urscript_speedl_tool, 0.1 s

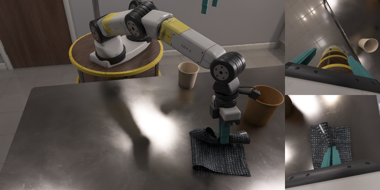R 271 606 485, 13 98 -18, 7 -19 -98, 4. L 321 382 1099, 0 100 0, -60 0 -80, 110. Camera 1577, 0 65 76, 100 1 0

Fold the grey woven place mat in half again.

speedl(in_tool([0.001, 0.002, 0.011, 0.00, 0.00, 0.00]), a=5) # right
rq_move(255) # right
speedl(in_tool([-0.002, 0.003, -0.001, 0.00, 0.00, 0.00]), a=5) # left
rq_move(0) # left
